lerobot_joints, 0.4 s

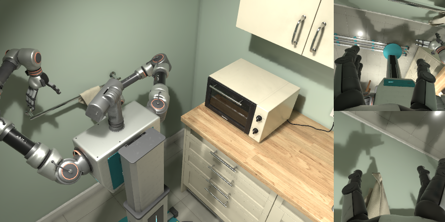R joints 103 53 -123 122 -113 52 142, 477 -225 892, 34 15 -93, -42 91 0, 126, tips 0 -75 145, 23 103 129, 0 73 147, -23 103 129. L joints 136 27 -108 85 -50 98 -35, 472 112 1292, 0 0 -100, 0 -100 0, 126, tips 0 76 145, 23 -74 147, 0 -74 147, -23 -74 147. Torso joints 700. Base. Camera -737 520 2214, 51 -54 -66, -73 -69 0
{"right_j1.pos": 103.4, "right_j2.pos": 53.4, "right_j3.pos": -122.6, "right_j4.pos": 121.6, "right_j5.pos": -113.0, "right_j6.pos": 52.5, "right_j7.pos": 141.5, "right_grip.pos": 100, "right_thumb_x.pos": 0.0, "right_thumb_y.pos": -75.5, "right_thumb_z.pos": 144.6, "right_index_x.pos": 23.0, "right_index_y.pos": 102.6, "right_index_z.pos": 129.0, "right_middle_x.pos": 0.0, "right_middle_y.pos": 73.4, "right_middle_z.pos": 146.9, "right_ring_x.pos": -23.0, "right_ring_y.pos": 102.6, "right_ring_z.pos": 129.0, "left_j1.pos": 135.9, "left_j2.pos": 26.5, "left_j3.pos": -108.2, "left_j4.pos": 85.3, "left_j5.pos": -50.2, "left_j6.pos": 98.0, "left_j7.pos": -35.0, "left_grip.pos": 100, "left_thumb_x.pos": 0.0, "left_thumb_y.pos": 75.7, "left_thumb_z.pos": 144.9, "left_index_x.pos": 23.0, "left_index_y.pos": -74.0, "left_index_z.pos": 146.6, "left_middle_x.pos": 0.0, "left_middle_y.pos": -74.0, "left_middle_z.pos": 146.6, "left_ring_x.pos": -23.0, "left_ring_y.pos": -74.0, "left_ring_z.pos": 146.6, "t1.pos": 699.5, "forward.pos": 0.0, "left.pos": 0.0, "turn_left.pos": 0.0}

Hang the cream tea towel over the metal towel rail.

{"right_j1.pos": 114.4, "right_j2.pos": 59.4, "right_j3.pos": -121.2, "right_j4.pos": 130.4, "right_j5.pos": -100.4, "right_j6.pos": 62.2, "right_j7.pos": 137.7, "right_grip.pos": 100, "right_thumb_x.pos": 0.0, "right_thumb_y.pos": -75.5, "right_thumb_z.pos": 144.5, "right_index_x.pos": 23.0, "right_index_y.pos": 102.2, "right_index_z.pos": 129.4, "right_middle_x.pos": 0.0, "right_middle_y.pos": 73.7, "right_middle_z.pos": 146.8, "right_ring_x.pos": -23.0, "right_ring_y.pos": 102.2, "right_ring_z.pos": 129.4, "left_j1.pos": 135.9, "left_j2.pos": 26.5, "left_j3.pos": -108.2, "left_j4.pos": 85.3, "left_j5.pos": -50.2, "left_j6.pos": 98.0, "left_j7.pos": -35.0, "left_grip.pos": 100, "left_thumb_x.pos": 0.0, "left_thumb_y.pos": 75.7, "left_thumb_z.pos": 144.9, "left_index_x.pos": 23.0, "left_index_y.pos": -74.0, "left_index_z.pos": 146.6, "left_middle_x.pos": 0.0, "left_middle_y.pos": -74.0, "left_middle_z.pos": 146.6, "left_ring_x.pos": -23.0, "left_ring_y.pos": -74.0, "left_ring_z.pos": 146.6, "t1.pos": 699.5, "forward.pos": -0.1, "left.pos": 0.0, "turn_left.pos": 0.0}
